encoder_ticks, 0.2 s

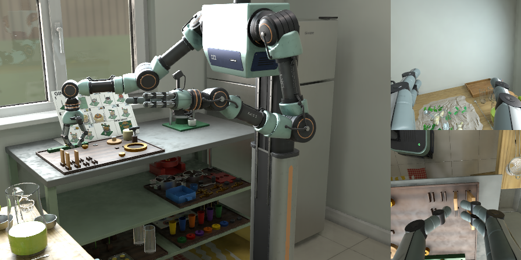R joints 40 24 46 18 -88 -26, 582 -464 115, 0 0 -100, 99 17 0, 16, tips 0 -17 145, 12 16 147, -12 16 147. L joints -14 8 132 -3 -23 91, 549 250 418, 100 -2 8, -1 -98 -18, 126, tips 0 75 145, 12 -74 147, -12 -74 147. Torso joints 897. Base. Camera 959 1373 650, -44 -86 -26, -89 46 -1
2500,2318,2568,2256,1046,1754,16,0,-17,145,12,16,147,-12,16,147,1883,2141,3551,2008,1791,3082,126,0,75,145,12,-74,147,-12,-74,147,897,0,0,2048

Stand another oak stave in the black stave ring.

2509,2312,2529,2250,1076,1745,16,0,-17,145,12,17,147,-12,16,147,1883,2141,3551,2009,1791,3081,126,0,75,145,12,-74,147,-12,-74,147,897,0,0,2048
